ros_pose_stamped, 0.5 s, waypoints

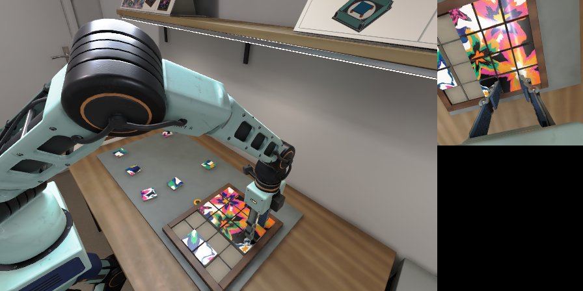R 495 -280 51, 1 -1 -100, 100 1 1, 48. Base. Camera 127 -456 598, 59 58 -56, 73 -69 6
pose: {position: {x: 0.4947, y: -0.2797, z: 0.0509}, orientation: {x: 0.704, y: 0.710, z: 0.001, w: 0.005}}
gripper: {position: 0.0477}
base: {forward: 0.0000, left: 0.0000, turn_left: 0.000}

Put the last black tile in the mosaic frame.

pose: {position: {x: 0.4948, y: -0.2795, z: 0.0498}, orientation: {x: 0.702, y: 0.712, z: 0.001, w: 0.004}}
gripper: {position: 0.0629}
